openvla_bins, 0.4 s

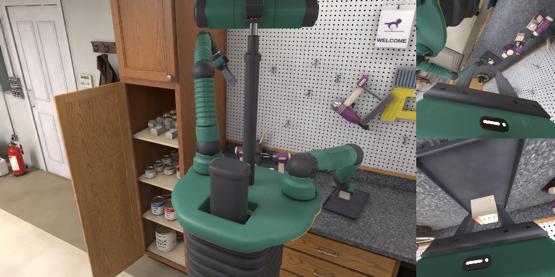R 796 310 1779, 46 41 79, -78 -23 58, 55. L 129 -285 1562, 58 79 21, 21 -39 90, 57. Base. Camera 1989, -2 -92 -39

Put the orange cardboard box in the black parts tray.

133 149 138 128 128 128 116 128 128 128 128 128 128 133 128 128 128
